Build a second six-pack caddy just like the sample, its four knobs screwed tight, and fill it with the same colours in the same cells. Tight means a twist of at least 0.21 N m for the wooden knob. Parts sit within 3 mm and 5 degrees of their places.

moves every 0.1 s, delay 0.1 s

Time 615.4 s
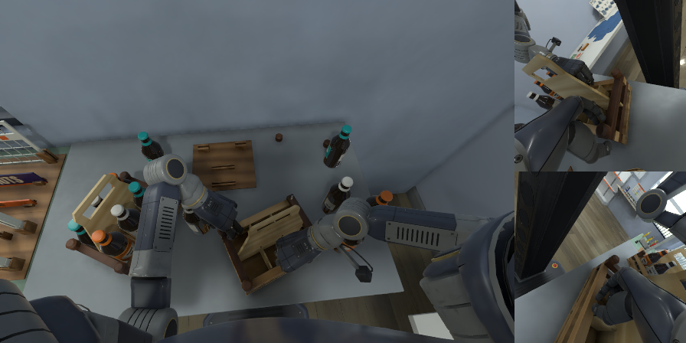C560 R520671281494599509411499455000t515537624i516558626m506544574r491540567l479539559e613592270 L476665301500600500409500541038t515480624i524427625m506427625r490459560l478460554e450630243 E494560

L500500500500493500500r500501505l501501504
L499500500500477500500r500501503l501500504
L499500499500463500500r500500502
L499500499500457500500r500500501
L499500499501456500500
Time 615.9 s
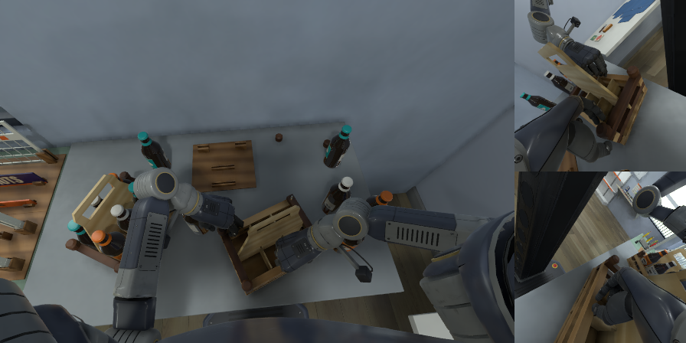C560 R520671281494599509411499455000t515537624i516558626m506544574r491540567l479539559e613591270 L475665301500600499400500502039t515480625i524427625m507426625r490460566l479461559e444630235 E494560

L500499499501457500500e461486460
L500500499501457500500
L500500499501456500500
L500500499501456499500
L501499499501457499500
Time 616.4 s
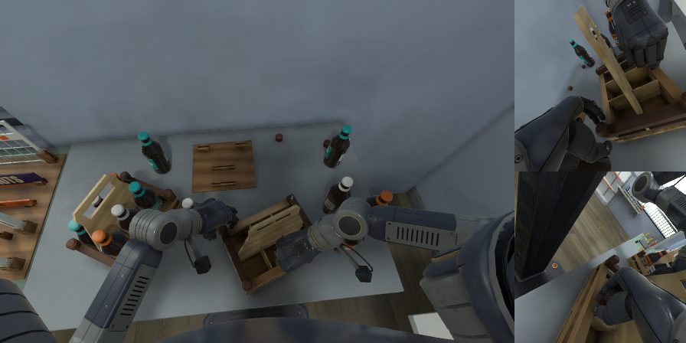C560 R521671281495599509411499455000t515536624i516557625m506544574r491540567l479539559e613592270 L475666301499600499431499428039t515480625i524427625m507426625r490460566l479461559e427624216 E494560

L502499500501464500500
L502499501501480500500
L500500500
Rt501496501
hold
